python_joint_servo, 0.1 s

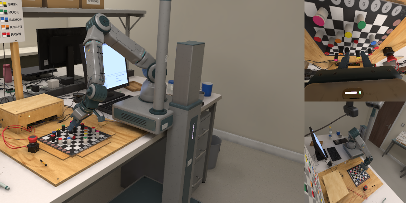R joints -52 49 48 120 -91 65 146, 180 467 71, 55 15 -82, -25 97 1, 37. Torso joints 545. Base. Camera -778 1247 622, 53 -78 -33, -82 -57 6
arm.servo_j([-0.914, 0.859, 0.829, 2.087, -1.586, 1.140, 2.550])
arm.gripper.move(0.037)
torso.move(0.545)
base.move(0.000, 0.000, 0.000)

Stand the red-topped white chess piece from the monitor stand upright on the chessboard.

arm.servo_j([-1.037, 0.917, 0.767, 1.971, -1.476, 1.313, 2.697])
